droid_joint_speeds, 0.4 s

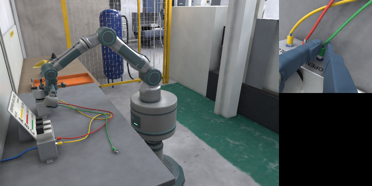R joints 4 41 82 -19 58 10, 661 -114 50, -1 -28 -96, 6 96 -28, 10. Torso joints 99. Base. Camera 768 1195 618, -44 -81 -38, -88 48 -1

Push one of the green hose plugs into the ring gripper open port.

[0.00, 0.06, -0.11, 0.01, 0.05, -0.02, 1.00, 0.000, 0.000, 0.000, 0.000]
